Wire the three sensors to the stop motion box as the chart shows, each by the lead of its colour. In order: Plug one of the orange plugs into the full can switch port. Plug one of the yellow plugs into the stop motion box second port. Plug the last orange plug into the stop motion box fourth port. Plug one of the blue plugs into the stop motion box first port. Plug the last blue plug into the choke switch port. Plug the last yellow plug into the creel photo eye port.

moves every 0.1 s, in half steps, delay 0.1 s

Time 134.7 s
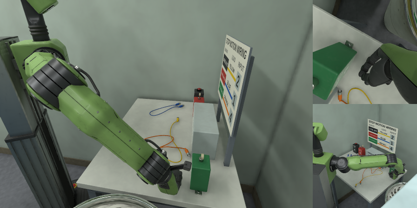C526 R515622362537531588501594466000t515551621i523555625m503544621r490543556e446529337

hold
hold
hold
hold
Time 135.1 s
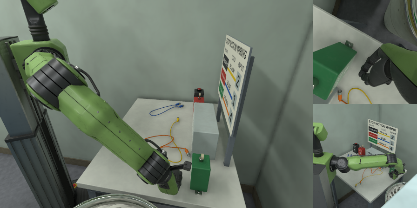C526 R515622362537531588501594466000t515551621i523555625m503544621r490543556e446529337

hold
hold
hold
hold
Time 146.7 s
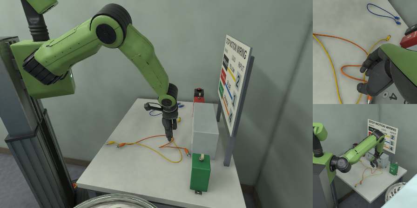C526 R511616402508594468506532595025t515527624i523567625m506567626r490540566e469503377

R500516500e500516500
R500534500e500534500
R500548502e500546502
R502552502e502548504
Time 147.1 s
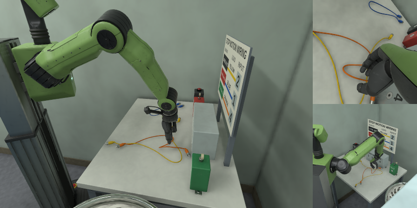C526 R511623402508594467506532594025t515527624i523567625m506567626r490540566e469509378

R500546502e500546502
R500534502e498538496
hold
R500502500
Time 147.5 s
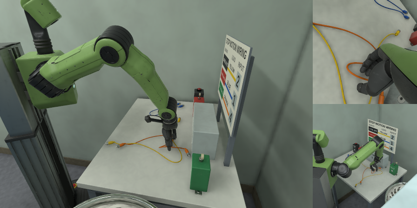C526 R511630402508594468506532595025t515527624i523567625m506567626r490540566e469516378

hold
hold
hold
hold
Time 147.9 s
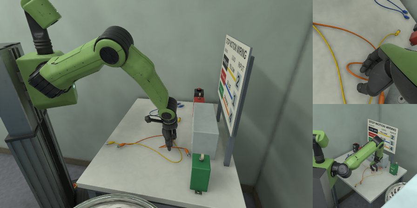C526 R511630402508594468506532595025t515527624i523567625m506567626r490540566e469516378

hold
hold
hold
hold
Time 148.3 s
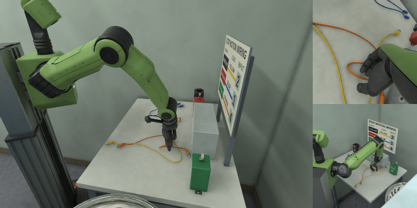C526 R511630402508594468506532595025t515527624i523567625m506567626r490540566e469516378

hold
R500500500
hold
hold
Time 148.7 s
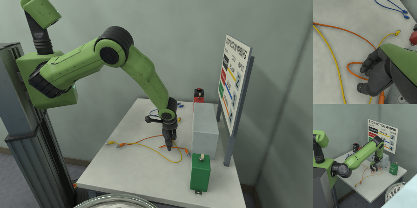C526 R511630402508594468506532595025t515527624i523567625m506567626r490540566e469516378

Rt500501500i500499500m500498500
Rt500505500i500495500m500494500
Ri500495500
Rt500504500i500494500m500494500
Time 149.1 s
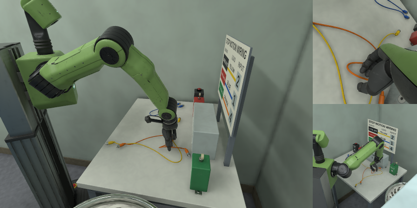C526 R511630402508594468506532595017t515530624i523563626m506562626r490540566e469516378

Rt500504500i500494500m500494500
Ri500494500m500494500
Rt500504500i500494499m500494499
Rt500504500i500494499m500494499
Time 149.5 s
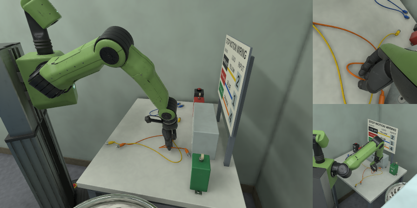C526 R511630402508594468506532595006t515534624i524556625m506555626r490540566e469516378

Rt500504500i500495500m500494500
Rt500505500i500496500m500495500
Rt500505500i500495500m500494500
Rt500507500i500495499m500495499
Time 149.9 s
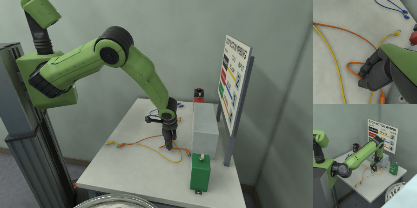C526 R511630402508594468506532595000t516536625i524551626m507551627r490540566e469516378

Rt500507498i499497499m499495497
Rt500514496i498494498m498492496r500500498
Rt501520493i497492497m498489494r500500497
Rt501521493i498493497r500500497
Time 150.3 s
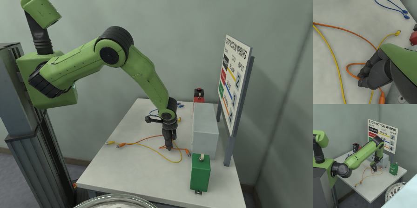C526 R511630402508594468506532595000t515537626i524548625m506550627r490540564e469516378

Rr500500497
Rr500500497
Rr500500497
Rr500500497
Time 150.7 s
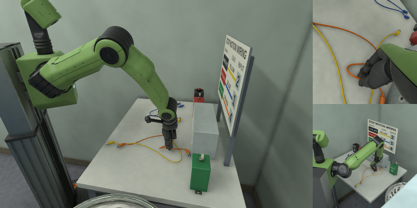C526 R511630402508594468506532595000t514538625i524548625m506550627r490540560e469516378

R500494498502500502500r500501497
R500484496506500501500
R497476494510502503500r500501498
R495470492513502507500r500501499
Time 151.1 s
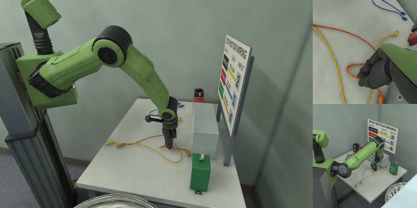C526 R510627402507596471506528596000t514538625i524548625m506550627r490541557e467515374

R497464488515502509500
R495460484517502513500r500501499
R492458481517502514500
R490458477518502516500
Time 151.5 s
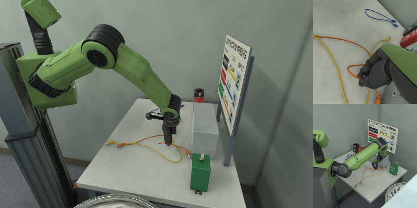C526 R509619399499599483505517598000t514538625i524548625m506550627r490543556e463515366

R487464471518502518500
R485470467516502521500
R483476463516502521500
R482480461516502519500
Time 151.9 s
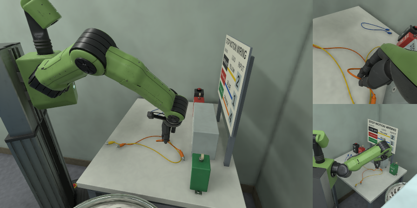C526 R505613393485599495505505600000t514538625i524548625m506550627r490543556e459518358

R480486460516500517500
R478492460514500517500
R476498460512502517500
R476502462511502515500
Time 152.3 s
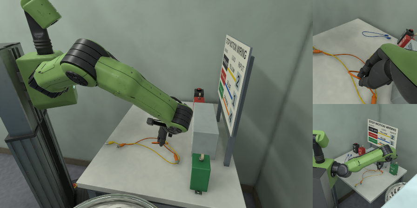C526 R500611385473596506506495600000t514538625i524548625m506550627r490543556e456523352

R473506464513502513500
R469510467513502513500
R467516471511500513500
R468520475509500511500
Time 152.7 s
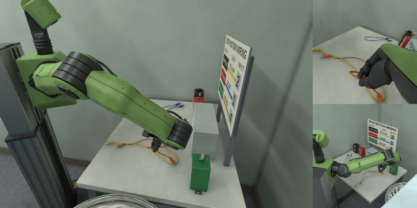C526 R493613378465592515508487599000t514538625i524548625m506550627r490543556e453529346

R464522483509502511500
R461524491509502511500
R459524496509500511500
R462524499509500509500
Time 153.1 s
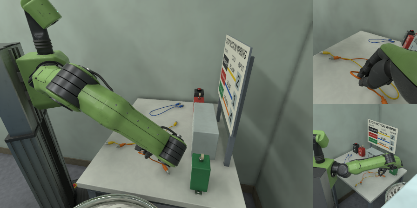C526 R485617376458588522510481598000t514538625i524548625m506550627r490543556e451534342

R462524501509500509500
R462524503507502509500
R462524505507502509500
R461524508507502507500
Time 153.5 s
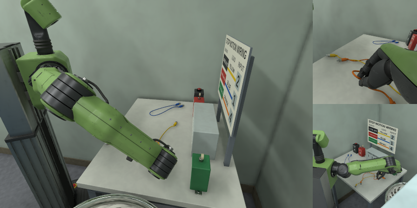C526 R477622377452584527513476596000t514538625i524548625m506550627r490543556e448539339

R459524508509500507500
R461522508509500507500
R465518507507500507500
R468514507505502508500
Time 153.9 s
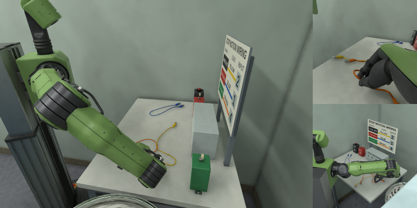C526 R468627379448579532515471595000t514538625i524548625m506550627r490543556e445543336

R472512507505502506500
R478510506504500504500
R486508503
hold
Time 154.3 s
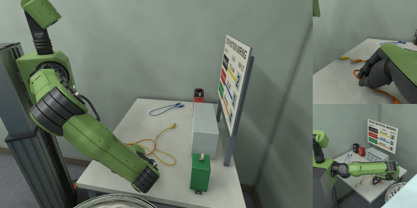C526 R463629380446577534516469594000t514538625i524548625m506550627r490543556e444544335

R498500500
hold
hold
hold
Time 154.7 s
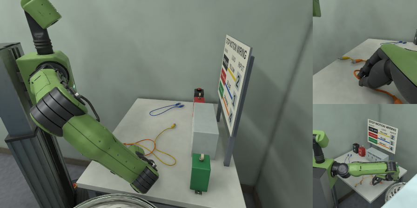C526 R463629380446577535516469594000t514538625i524548625m506550627r490543556e444545335

hold
hold
hold
hold
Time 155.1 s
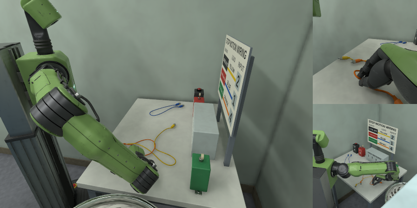C526 R463629380446577535516469594000t514538625i524548625m506550627r490543556e444545335

hold
hold
hold
hold
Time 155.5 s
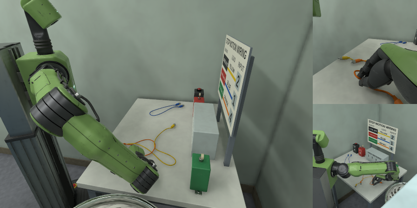C526 R463629380446577534516469594000t514538625i524548625m506550627r490543556e444545335

hold
hold
hold
hold
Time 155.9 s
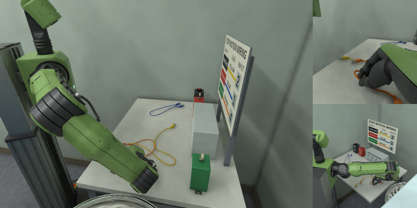C526 R463629380446577534516469594000t514538625i524548625m506550627r490543556e444545335

hold
hold
hold
hold
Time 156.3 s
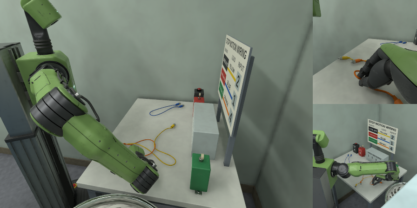C526 R463629380446577534516469594000t514538625i524548625m506550627r490543556e444545335

hold
hold
hold
hold
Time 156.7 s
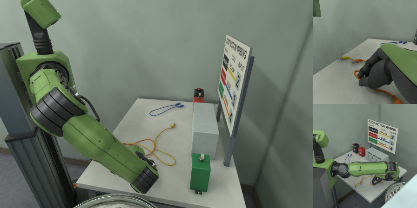C526 R463629380446577534516469594000t514538625i524548625m506550627r490543556e444545335

hold
hold
hold
Rt502517494i498495498m500491495
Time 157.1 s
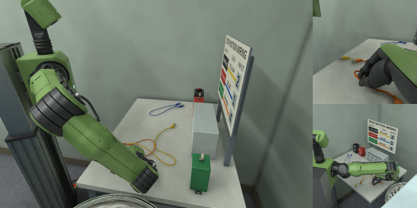C526 R463629380446577534516469594000t514538625i524548625m506550627r490543556e444545335

Rt502508496i499503500m500500497r500499503
Rt501495499i500513501m500512499r500499505
Rt501488500i500518501m499517500r500496507
Rt500485500i500517500m500516499r500498507
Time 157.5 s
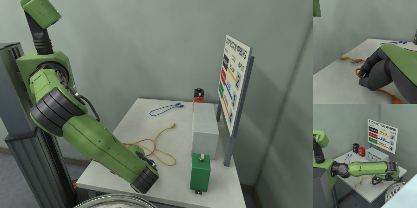C526 R463629380446577534516469594010t515534624i524559626m506561626r490540561e444545335

Rt500491500i500509499m500507499r500500505
Rt500497500i500502500
hold
hold
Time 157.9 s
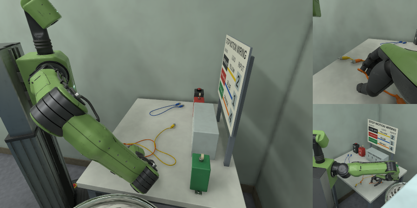C526 R463629380446577534516469594027t515526624i524568626m506568625r490540566e444545335

hold
hold
hold
hold
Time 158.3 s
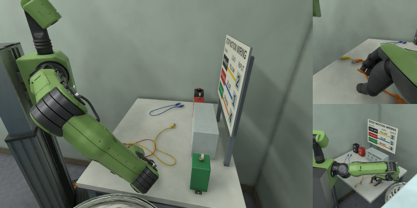C526 R463629380446577534516469594026t515526625i524567626m506568625r490540566e444545335

hold
hold
hold
hold
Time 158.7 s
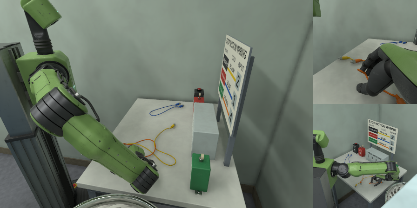C526 R463629380446577534516469594026t515526625i524567626m506568625r490540566e444545335

hold
hold
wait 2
R500496500
R500488500e498490498
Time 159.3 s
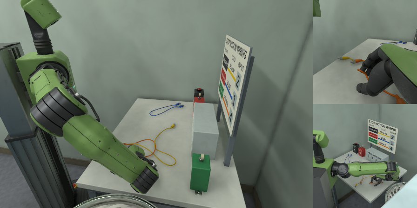C526 R463629380446577535516469594026t515526625i524567626m506568625r490540566e444544335

R500478500e498480498
R498470502e498470498
R498462502e498464498
R498454500e498458498
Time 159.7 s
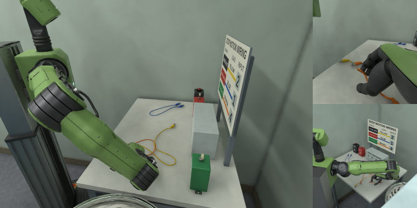C526 R463624380446577535516469594026t515526625i524567626m506568625r490540566e444538335

R498448500e498454498
R498440500e498454500
R498446500e498454500
R498450500e498456500
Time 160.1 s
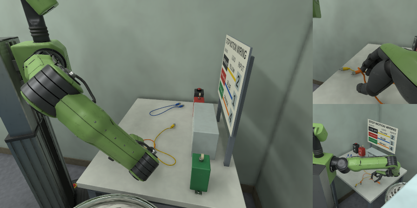C526 R463613380445576535516468593026t515526625i524567626m506568625r490540566e444528335

R496450500e498456498
R498448500e498456498
R498450500498502498500e498456498
R498452500e498456500
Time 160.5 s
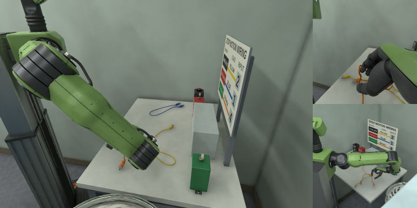C526 R464603380445576535516468593026t515526625i524567626m506568625r490540566e444518335

R496452500e500456500
R496450500e500454500
R496450500e500454500
R498450500e500454500
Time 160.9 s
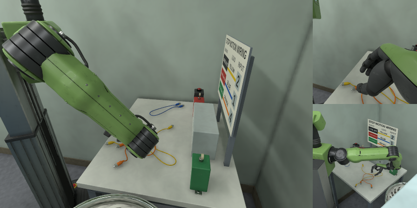C526 R463593380445576535516468593026t515526625i524567626m506568625r490540566e444508335

R498452500e500454500
R498452500e500454500
R496450500e500454500
R496450500e500454500
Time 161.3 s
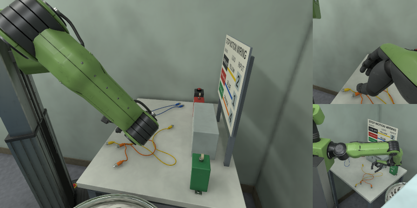C526 R464583380446576535516468593026t515526625i524567626m506568625r490540566e444498335

R498452500e500454500
R498452500e500454500
R498450500e500454500
R496448500e500454500
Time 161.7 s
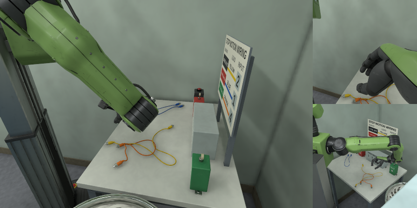C526 R464573380446576535516468593026t515526625i524567626m506568625r490540566e444488335

R496450500e500454500
R498454500e500456500
R498460500e500456500
R498468500e500460500
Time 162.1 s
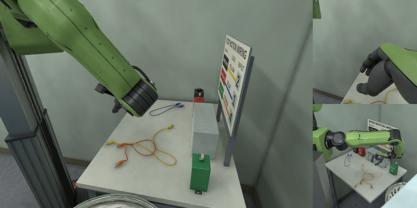C526 R464563380446576535516468593026t515526625i524567626m506568625r490540566e444478335

R498476500e500474500
R500486500
hold
hold
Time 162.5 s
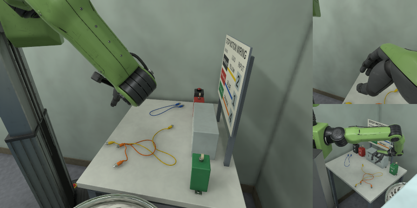C526 R463559380446577535516469594026t515526625i524567626m506568625r490540566e444475335

hold
hold
hold
Rt500498501i500504501m500497499
Rt499488502i498516502m499486490
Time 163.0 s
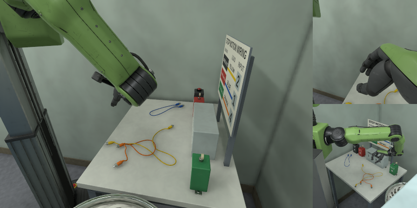C526 R463559380446577535516469594027t515525625i524568626m506567625r490540566e444475335

Rt500474501i497528501m499479474
Rt500468498i494529498m500483461
Rt500475497i494521496m501490467
Ri495510497m501498483
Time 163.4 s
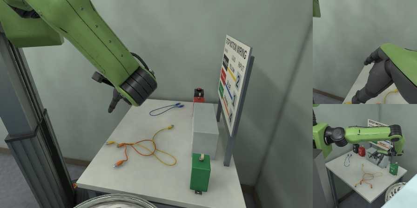C526 R463559380446577535516469594065t515493624i518602625m506544584r490540566e444475335

Rm500498493
Rm500500495
Rm500500495
hold
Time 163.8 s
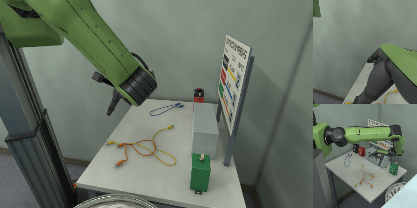C526 R463559380446577535516469594071t515488623i515605624m506543575r490540566e444475335

Rm500500499
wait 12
B500500499
B500500491
B500500474
R498500498 B500500456
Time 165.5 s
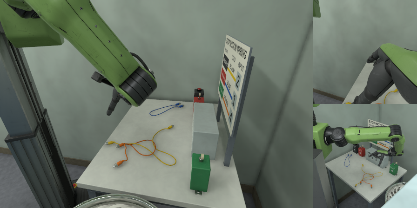C526 R463559379447577536518469593071t515488623i515605624m506543574r490540566e441475333

B500500443
B500500440
B500500445
B500500458
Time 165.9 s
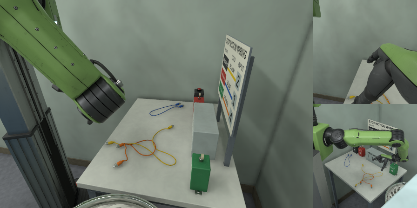C526 R451559363453577544532469589071t515488623i515605624m506543574r490540566e422475321

B500500477
hold
R502498504
hold
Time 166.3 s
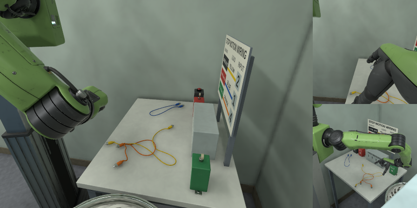C526 R447559358456577547538469587071t515488623i515605624m506543574r490540566e417475319

hold
hold
hold
hold
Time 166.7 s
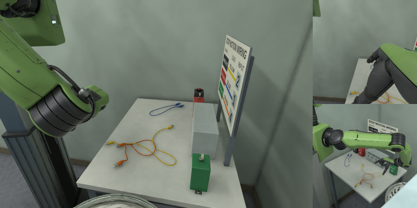C526 R447559359456577546538469587071t515488623i515605624m506543574r490540566e417475319

hold
hold
hold
hold
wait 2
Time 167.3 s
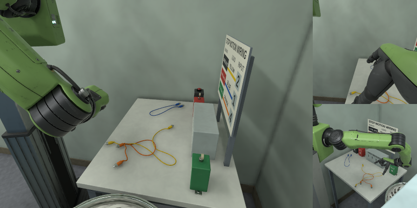C526 R447559359456577546538469587071t515488623i515605624m506543574r490540566e417475319

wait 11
R505502508498496496500t501511502i500495502
R509504513493490493500t501516501i500489502
R514506517491486489500t500516497i499489501
R516506519491484487500t500512491i500488496
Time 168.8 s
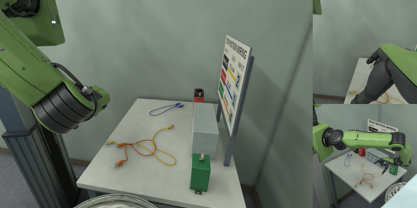C526 R448560360457580542532470590054t516501624i515596626m506543574r490540566e421472321

R516506523491482485500t501512483i500490491
R514508523489480485500t501509487i501487483
R514512525489478485500t500511491i501490486
R514512525488478483500t500510497i501490492
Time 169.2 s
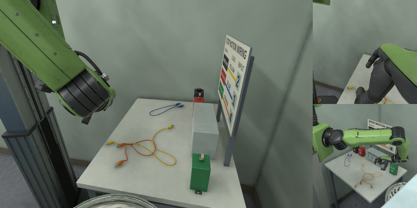C526 R451562364460587530517475595030t516516608i516579612m506543574r490540566e429468326

R514512527490476481500t500506499i501490498
R514512527490474481500t500501500i500495500
R513512529488472483500i500496500
R511514529488472483500i500498500
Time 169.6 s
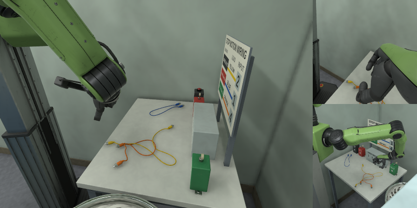C526 R455565369468593516496481598018t516523607i517569608m506543574r490540566e438463333

R509514529490472483500t501503500
R509512529492472483500t500501499i500498499
R507510528492472483500t501504499i501495499m500500498r500500498
R505512528495472484500t500500499i500499500m500500501r499500500
